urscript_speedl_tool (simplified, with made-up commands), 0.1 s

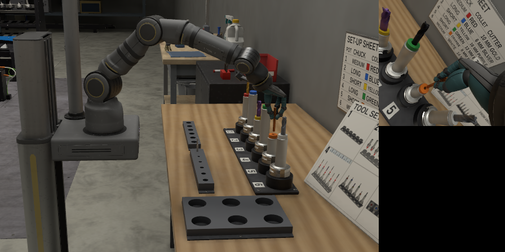R 281 409 1423, 4 100 1, 94 -4 32, 0, tips 13 32 105, 21 43 106, 6 45 106. Base. Camera 616, 1 30 95, 100 -2 0

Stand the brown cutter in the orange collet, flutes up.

speedl(in_tool([0.004, -0.005, 0.032, 0.00, 0.00, 0.00]), a=5)
rq_move(255)
set_thumb([0.000, 0.000, 0.000])
set_index([0.000, 0.000, 0.000])
set_middle([0.000, 0.000, 0.000])
set_base([0.000, 0.000, 0.00])
